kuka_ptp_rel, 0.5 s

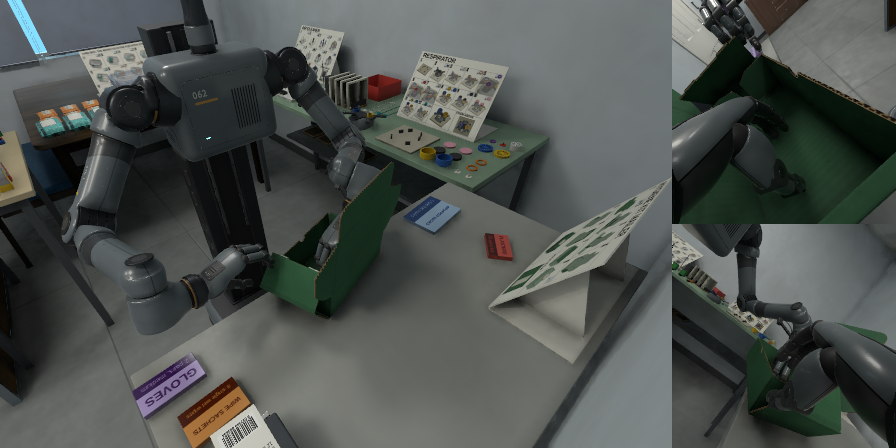R joints 11 41 -4 98 120 -88 -75, 464 -167 902, -7 66 -75, -9 75 66, 43, tips 17 17 124, 26 76 125, 6 76 124, -15 77 121. L joints 23 30 -34 109 59 -77 -35, 493 43 819, 2 2 -100, -12 99 2, 67, tips 17 -4 123, 27 -88 124, 6 -88 124, -16 -89 121. Torso joints 639. Base. Camera 1012 -360 1458, -62 48 -62, 64 77 -4

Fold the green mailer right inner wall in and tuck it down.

R: PTP_REL {A1 3.26, A2 2.24, A3 -9.81, A4 8.23, A5 -12.16, A6 7.67, A7 7.80}
R: GRIP(44.5)
R: SET_middle({middle_x 0.0, middle_y 0.4, middle_z 1.1})
L: PTP_REL {A1 0.15, A2 -0.07, A3 0.02, A4 -0.23, A5 0.10, A6 -0.03, A7 -0.06}
L: GRIP(67.9)
L: SET_middle({middle_x 0.0, middle_y -0.2, middle_z 0.4})
SET_base({forward 0.0, left 0.0, turn_left 0.05})
